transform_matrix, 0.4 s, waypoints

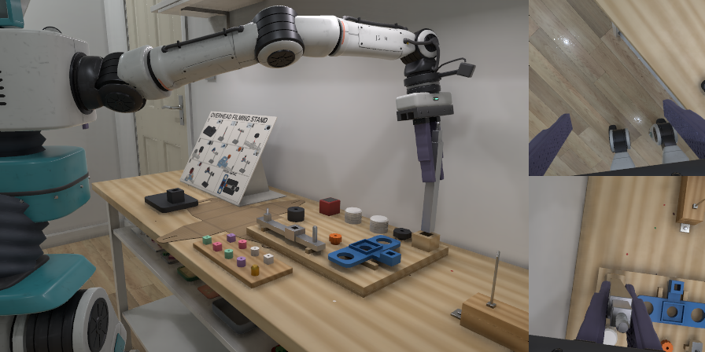R 12 -855 178, -17 -12 -98, -54 84 0, 20. L 508 92 247, 0 0 -100, 0 -100 0, 128. Base. Camera -729 -469 359, 97 -5 -23, -6 -100 -1
right matrix: -0.821 -0.544 -0.174 0.012 -0.532 0.839 -0.115 -0.855 0.209 -0.002 -0.978 0.178; gripper: 0.020
left matrix: 1.000 0.001 0.000 0.508 0.001 -1.000 0.000 0.092 0.000 0.000 -1.000 0.247; gripper: 0.128
base: 0.000 0.000 0.000

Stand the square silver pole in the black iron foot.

right matrix: -0.497 -0.861 -0.109 0.091 -0.841 0.509 -0.185 -0.737 0.215 0.000 -0.977 0.207; gripper: 0.000
left matrix: 1.000 0.000 0.000 0.508 0.000 -1.000 0.000 0.092 0.000 0.000 -1.000 0.247
